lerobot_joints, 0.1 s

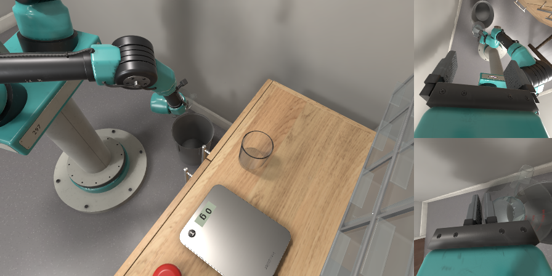R joints -27 101 78 109 38 -146, 385 323 515, -7 85 -52, 88 -19 -43, 9. L joints -9 18 108 -23 59 22, 547 287 1080, 0 0 -100, 0 -100 0, 94. Camera 729 -395 1419, -11 49 -87, 96 28 4
{"right_j1.pos": -26.5, "right_j2.pos": 100.9, "right_j3.pos": 77.8, "right_j4.pos": 108.8, "right_j5.pos": 38.4, "right_j6.pos": -145.7, "right_grip.pos": 10, "left_j1.pos": -8.8, "left_j2.pos": 17.9, "left_j3.pos": 108.2, "left_j4.pos": -23.2, "left_j5.pos": 59.2, "left_j6.pos": 21.6, "left_grip.pos": 100}

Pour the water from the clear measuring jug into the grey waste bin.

{"right_j1.pos": -25.9, "right_j2.pos": 102.7, "right_j3.pos": 76.6, "right_j4.pos": 108.9, "right_j5.pos": 39.7, "right_j6.pos": -141.5, "right_grip.pos": 0, "left_j1.pos": -8.8, "left_j2.pos": 17.9, "left_j3.pos": 108.2, "left_j4.pos": -23.1, "left_j5.pos": 59.2, "left_j6.pos": 21.6, "left_grip.pos": 100}
